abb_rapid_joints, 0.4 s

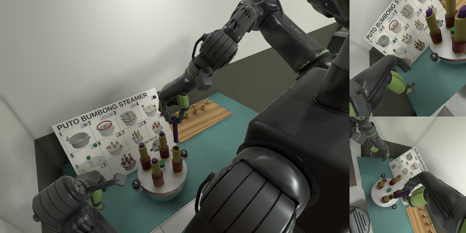R joints 120 10 -89 119 82 -73 80, 323 106 1146, 0 0 -100, 81 58 0, 7, tips 15 34 124, 24 56 125, 6 58 125, -10 42 60, -21 40 54. L joints 9 25 33 126 49 -112 -21, 369 370 972, 0 0 -100, -93 35 0, 41, tips 15 -19 124, 23 -75 125, 6 -75 125, -10 -40 66, -22 -39 60. Torso joints 459. Base. Camera 11 356 1470, 61 -49 -62, -66 -75 -6
T_ROB_R: MoveAbsJ [119.7,9.6,-88.6,118.7,81.8,-72.6,80.4], vmax, fine, tool0;
T_ROB_R: g_MoveTo 7.4;
T_ROB_R: Set_thumb [15.4,34.5,124.4];
T_ROB_R: Set_index [24.2,55.7,125.0];
T_ROB_R: Set_middle [6.5,58.0,125.4];
T_ROB_R: Set_ring [-9.9,42.0,59.6];
T_ROB_R: Set_little [-21.5,40.0,54.3];
T_ROB_L: MoveAbsJ [8.6,24.8,33.0,126.5,49.5,-111.5,-21.4], vmax, fine, tool0;
T_ROB_L: g_MoveTo 40.6;
T_ROB_L: Set_thumb [15.1,-19.3,124.0];
T_ROB_L: Set_index [23.4,-74.7,125.3];
T_ROB_L: Set_middle [6.5,-75.0,125.0];
T_ROB_L: Set_ring [-9.7,-40.0,66.5];
T_ROB_L: Set_little [-21.5,-39.4,60.0];
Set_torso [458.7];
Set_base [0.0,0.0,0.0];

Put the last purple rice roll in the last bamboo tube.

T_ROB_R: MoveAbsJ [119.4,7.6,-89.5,118.4,80.4,-71.9,82.2], vmax, fine, tool0;
T_ROB_R: g_MoveTo 0.0;
T_ROB_R: Set_thumb [15.4,37.7,123.5];
T_ROB_R: Set_index [23.7,53.7,124.2];
T_ROB_R: Set_middle [6.4,56.6,124.7];
T_ROB_R: Set_little [-21.2,39.9,54.3];
T_ROB_L: MoveAbsJ [8.8,24.9,32.9,126.5,49.5,-111.7,-21.3], vmax, fine, tool0;
T_ROB_L: g_MoveTo 40.8;
T_ROB_L: Set_thumb [15.2,-19.1,124.1];
T_ROB_L: Set_index [23.4,-73.9,124.8];
T_ROB_L: Set_middle [6.0,-75.0,125.1];
T_ROB_L: Set_ring [-9.7,-40.5,66.1];
T_ROB_L: Set_little [-21.4,-38.9,59.7];
Set_base [0.1,-0.1,0.0];
